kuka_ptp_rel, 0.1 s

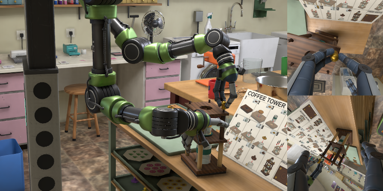R joints 71 -6 104 82 -88 133, 379 -442 226, 57 54 -62, -81 22 -55, 126, tips 0 -75 146, 12 74 147, -12 74 147. L joints -45 41 67 22 -75 146, 525 -285 282, 0 0 -100, 17 -99 0, 10, tips 0 15 145, 12 -10 146, -12 -13 146. Torso joints 710. Base. Camera -198 -1606 725, 28 92 -27, 96 -29 2

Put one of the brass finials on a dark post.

L: PTP_REL {A1 0.00, A2 -0.06, A3 -0.09, A4 0.01, A5 0.14, A6 -0.06}
L: GRIP(0.0)
